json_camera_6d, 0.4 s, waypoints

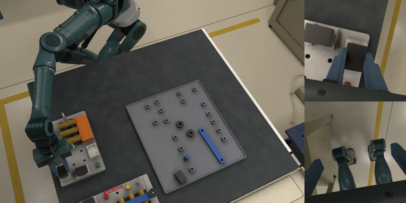R -634 -373 1122, -4 50 86, -63 -68 37, 110. L -316 240 985, 12 76 64, -91 33 -23, 27. Base. Camera 1034, 4 -50 -86
{"right": {"position": [-0.634, -0.373, 1.122], "rotation": [-0.772, 0.531, -0.349, -0.634, -0.681, 0.367], "gripper": 0.110}, "left": {"position": [-0.316, 0.240, 0.985], "rotation": [0.389, 0.557, -0.734, -0.914, 0.333, -0.231], "gripper": 0.027}, "base": [0.000, 0.000, 0.000]}

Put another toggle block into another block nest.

{"right": {"position": [-0.634, -0.373, 1.122], "rotation": [-0.772, 0.531, -0.349, -0.634, -0.681, 0.367], "gripper": 0.110}, "left": {"position": [-0.316, 0.241, 0.986], "rotation": [0.389, 0.556, -0.734, -0.914, 0.333, -0.232], "gripper": 0.000}, "base": [0.000, 0.000, 0.000]}
